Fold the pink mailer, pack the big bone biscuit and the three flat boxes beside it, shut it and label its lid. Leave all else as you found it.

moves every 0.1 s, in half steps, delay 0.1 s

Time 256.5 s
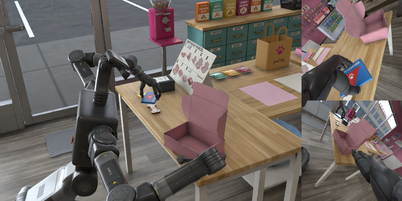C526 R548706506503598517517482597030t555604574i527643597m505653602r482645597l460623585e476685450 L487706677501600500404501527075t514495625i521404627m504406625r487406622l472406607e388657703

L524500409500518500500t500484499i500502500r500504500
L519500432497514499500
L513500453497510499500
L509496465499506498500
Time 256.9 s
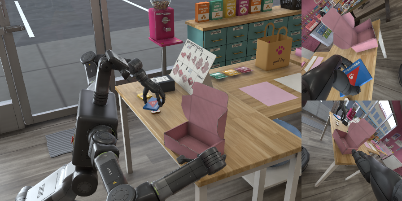C526 R548706506503598517517482597030t555604574i527643597m505653602r482645597l460623585e476686450 L492707659500600500408500538075t514495625i521405627m505406625r487406621l472406607e404663712

L508496468500506500500e549520515
L509498470500506500500t501483499i500501500r500504501
L513498459500508500500e523410481
L523498437499512498500
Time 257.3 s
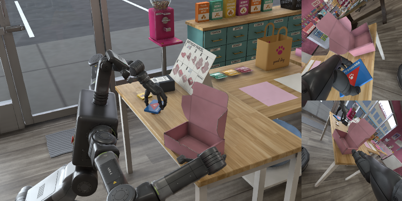C526 R548706506503598517517482597030t555604574i527643597m505653602r482645597l460623585e476686450 L494707653500600500409500542075t514495624i521405627m505406625r487407622l472406607e413666715

L530500420499516498500
L534504414498518501500
L541502416497518499500
L547500420497518499500
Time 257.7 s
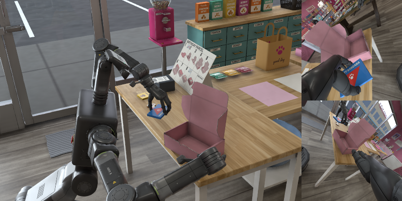C526 R548706506503598517517482597030t555604574i527643597m505653602r482645597l460623585e476685450 L500707638500600500414500551075t515495624i521405627m505406625r487407622l472406607e426640705

L556498428499518498500
L566498435499518498500e605496466
L575500442497520499500e610532487
L582504449497520499500e610554494
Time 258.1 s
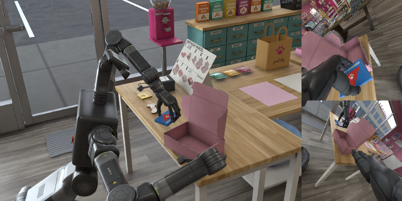C526 R548706506503598517517482597030t555604574i527643597m505653602r482645597l460623585e476685450 L511707622500600501422499562075t515495624i521405627m505406625r487407622l472406607e447630695

L582504450497518497500e604556488
L574508451499514498500e595558482
L562508458499512498500e575546478
L545512470499508498500
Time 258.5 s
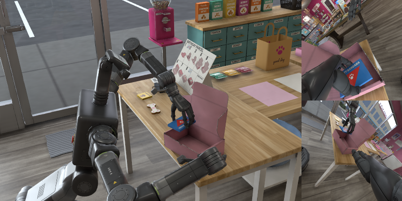C526 R548706506503598517517482597030t555604574i527643597m505653602r482645597l460623585e476685450 L528709611500600499431500572075t515495624i521405627m505406625r487407622l472406607e469641692

L530510481499504498500
L514504491499502498500
hold
hold
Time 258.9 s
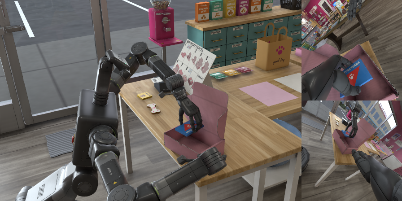C526 R548706506503598517517482597030t555604574i527643597m505653602r482645597l460623585e476685450 L535711606500600500434500575075t515495624i521405627m505406625r487407622l472406607e477645688

hold
hold
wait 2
L498498505
hold
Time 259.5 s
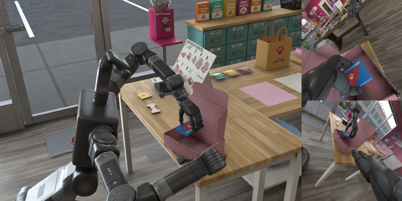C526 R548706506503598517517482597030t555604574i527643597m505653602r482645597l460623585e476685450 L535711606500600499434501575075t515495624i521405627m505406625r487407622l472406607e477645688

L498498505
hold
hold
L496510501e508514504
L496524499e512524504
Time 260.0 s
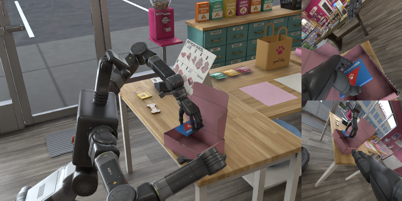C526 R548706506503598517517482597030t555604574i527643597m505653602r482645597l460623585e476685450 L535711606500600499434501575075t515495624i521405627m505406625r487407622l472406607e476645689

L496536499e516532505
L497544499
L499544498
L497550499i500499500m500507499r501503500
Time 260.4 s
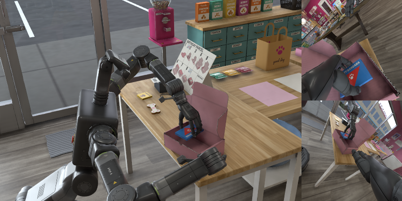C526 R548706506503598518517482597030t555604574i527643597m505653602r482645597l460623585e476685450 L535718606500600499434501575075t515495624i521405627m505406625r487407622l472406607e479650690

L498548501
L496546501
L496544501t499484500i500502501e516524497
L496542499
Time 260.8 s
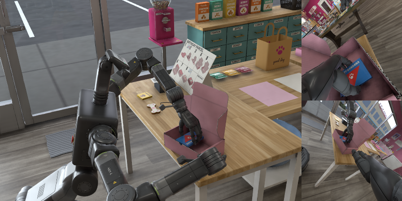C526 R548706506503598517517482597030t555604574i527643597m505653602r482645597l460623585e476685450 L535729606500600499434500575075t516494624i521403627m504405625r488406622l472406607e482653688

L496532499
L498524501
L498510501
L498502501
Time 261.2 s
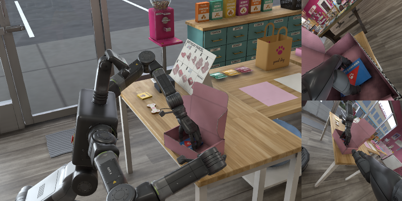C526 R548706506503598517517482597030t555604574i527643597m505653602r482645597l460623585e476685449 L534737605500600499434500575075t516494625i521403627m504405625r488406622l472406607e484657688

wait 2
Lt499492500i500501500m500505500r500502500
Lt500501500i500501500m500501500r500501500
Li500499500m500499500r500499500l500499500
Lt500501500i500498500m500498500r500498500l500498499
Lt500501500i500497499m500497500r500497500l500498499
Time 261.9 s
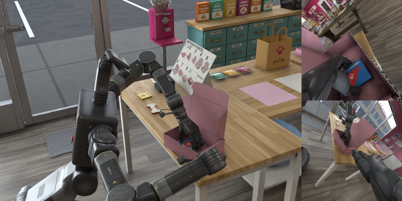C526 R548706506503598517517482597030t555604574i527643597m505653602r482645597l460623585e476685449 L534737605500600499434501575077t516496625i521403627m504405625r488406622l472406607e485657688

Lt500502500i500497499m500497500r500497500l500497499
Lt500509500i500495499m500496500r500496500l499494497
Li500492498m500498500
Lt499507500
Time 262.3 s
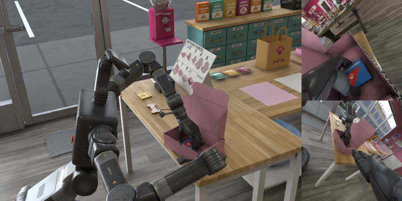C526 R548706506503598518517482597030t555604574i527643597m505653602r482645597l460623585e476685449 L534737605500600499434501575083t516500625i521401626m504401625r488402622l472404606e485657688

Lr500499500l500499500
Li500499500l500499500
Li501500500
Li500502501
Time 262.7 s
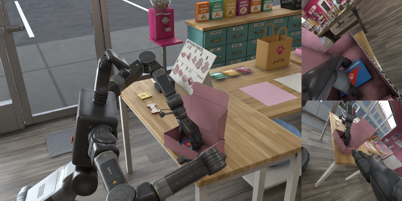C526 R548706506503598517517482597030t555604574i527643597m505653602r482645597l460623585e476685449 L534737605500600499434501575094t515507625i521396625m504400625r488400622l472400605e485657688

Li500503501
Li500504500
L499492503i500501500
L499466503e493492505
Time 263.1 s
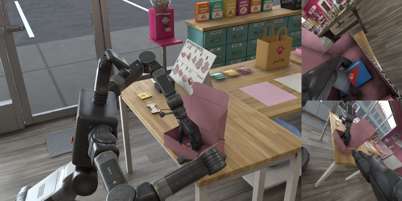C526 R548706506503598517517482597030t555604574i527643597m505653602r482645597l460623585e476685449 L534737605500600499434501575091t515507625i521401626m504400625r488400622l472400605e485657688

L501436504i500496498
L501412504502502499500
L499404504
L497412503501500502500
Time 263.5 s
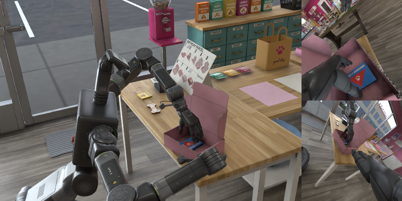C526 R548706506503598518517482597030t555604574i527643597m505653602r482645597l460623585e476685450 L535723606501600500434500576090t515507625i521403627m504400625r488400622l472400605e481653689

L492430507499498503500
L468448517500492500500e467482520
L441462531500486500500
L421472546500482500500
